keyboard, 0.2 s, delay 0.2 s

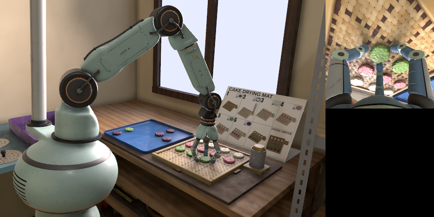R 190 508 1085, -1 100 0, -75 -1 66, 55, tips 0 -36 146, 31 17 147, -31 17 147. Base. Camera 1349, 1 26 96, 100 -2 0

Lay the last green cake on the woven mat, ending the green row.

> r7 z5
